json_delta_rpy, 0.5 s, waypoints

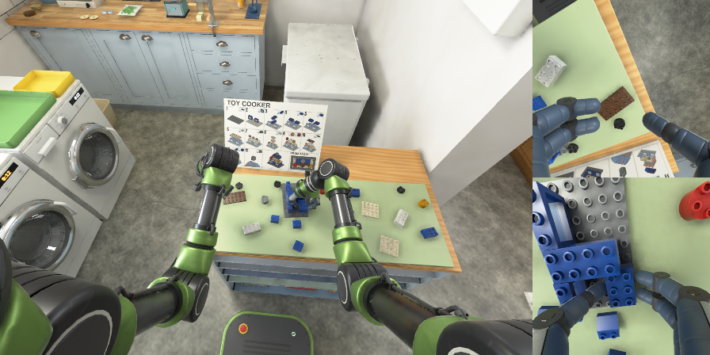R 566 -99 44, 0 -1 -100, 7 -100 1, 34, tips 0 -26 146, 12 25 146, -12 25 147. L 543 226 150, 0 0 -100, 49 87 0, 44, tips 0 31 129, 12 -30 130, -12 -30 131. Base. Camera 105 6 898, 56 5 -83, 9 -100 0

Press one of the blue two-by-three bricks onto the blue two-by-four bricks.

{"right": {"position": {"x": -2.0, "y": 1.6, "z": 37.9}, "rotation": {"roll": -0.2, "pitch": -0.2, "yaw": -0.5}, "grip": 0.55, "thumb": {"thumb_x": 0.0, "thumb_y": -20.0, "thumb_z": -0.1}, "index": {"index_x": 0.0, "index_y": 19.6, "index_z": 0.0}, "middle": {"middle_x": 0.0, "middle_y": 20.5, "middle_z": -0.2}}, "left": {"position": {"x": 0.1, "y": 0.4, "z": -0.1}, "rotation": {"roll": 0.1, "pitch": 0.1, "yaw": -0.3}, "thumb": {"thumb_x": 0.0, "thumb_y": -0.8, "thumb_z": -0.2}, "index": {"index_x": 0.0, "index_y": -0.1, "index_z": -0.1}, "middle": {"middle_x": 0.0, "middle_y": 0.1, "middle_z": -0.3}}}
